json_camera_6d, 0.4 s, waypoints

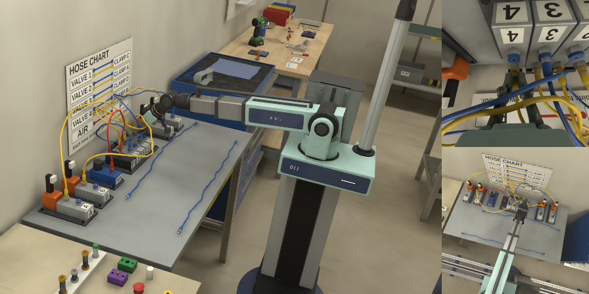R -373 -81 2064, -70 52 49, -30 41 -86, 11. Base. Camera 1020, 12 -88 -46
{"arm": {"position": [-0.373, -0.081, 2.064], "rotation": [0.648, 0.749, 0.134, -0.296, 0.411, -0.862], "gripper": 0.011}, "base": [0.000, 0.000, 0.000]}

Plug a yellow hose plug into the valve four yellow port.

{"arm": {"position": [-0.375, -0.065, 2.072], "rotation": [0.662, 0.739, 0.128, -0.296, 0.414, -0.861], "gripper": 0.000}, "base": [0.000, 0.000, 0.000]}
